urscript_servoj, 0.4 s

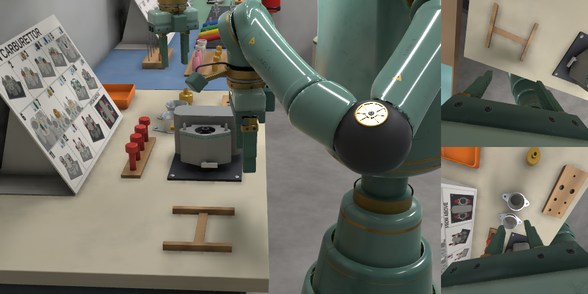R joints 117 69 -122 118 -115 90 -84, 399 -339 162, 0 0 -100, -97 -25 0, 40. L joints 57 38 -61 127 122 -141 123, 355 154 129, 0 1 -100, -14 -99 -1, 89. Torso joints 375. Base. Camera 590 1008 529, -20 -89 -40, -98 22 -1
servoj([2.0382, 1.1963, -2.1343, 2.0573, -2.0143, 1.5741, -1.4711]) # right
rq_move(163) # right
servoj([0.9949, 0.6708, -1.0683, 2.2164, 2.1253, -2.4582, 2.1550]) # left
rq_move(49) # left
set_torso([0.375])
set_base([0.000, 0.000, 0.0000])

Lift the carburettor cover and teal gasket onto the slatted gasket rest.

servoj([2.0357, 1.1942, -2.1348, 2.0558, -2.0146, 1.5728, -1.4682]) # right
servoj([1.1566, 0.4146, -1.2236, 2.0660, 2.1238, -2.4124, 2.2143]) # left
rq_move(59) # left
